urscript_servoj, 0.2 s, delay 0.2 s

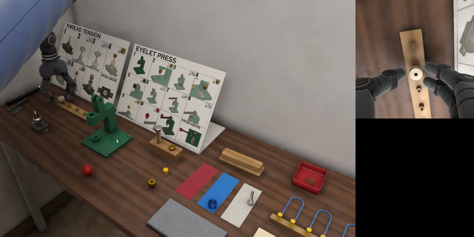R joints 110 -20 -122 77 -56 26 -160, 687 369 45, 0 0 -100, 99 -17 0, 35, tips 0 -29 176, 15 28 178, -15 28 178. Torso joints 633. Base. Camera 103 -750 763, 63 51 -58, 63 -78 0
servoj([1.9143, -0.3544, -2.1221, 1.3357, -0.9740, 0.4565, -2.7996])
rq_move(197)
set_thumb([0.000, -0.029, 0.176])
set_index([0.015, 0.028, 0.178])
set_middle([-0.015, 0.028, 0.178])
set_torso([0.633])
set_base([0.000, 0.000, 0.0000])

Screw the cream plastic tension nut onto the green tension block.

servoj([1.9128, -0.3571, -2.1229, 1.3322, -0.9738, 0.4569, -2.7999])
rq_move(224)
set_thumb([0.000, -0.022, 0.176])
set_index([0.015, 0.017, 0.178])
set_middle([-0.015, 0.019, 0.178])
set_base([0.000, 0.000, 0.0001])
